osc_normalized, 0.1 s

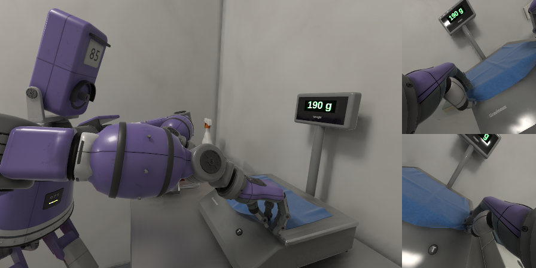R 709 87 1028, 28 20 -94, 77 54 34, 0, tips 15 42 124, 26 48 125, 4 51 125, -13 47 121. L 537 249 1034, 32 27 -91, -68 -60 -42, 27, tips 15 -26 125, 21 -67 126, 4 -68 126, -12 -68 122. Camera 713 -319 1290, -40 90 -17, 91 41 4

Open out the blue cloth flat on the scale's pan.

[0.000, 0.000, 0.000, 0.000, 0.000, 0.000, 1.00, 0.000, 0.000, 0.000, 0.000, 0.000, 0.000, 0.000, 0.000, 0.000, 0.000, 0.000, 0.000, -0.002, -0.001, 0.005, -0.005, 0.012, 0.009, 0.44, 0.000, 0.000, 0.000, 0.000, 0.000, 0.000, 0.000, 0.000, 0.000, 0.000, 0.000, 0.000]
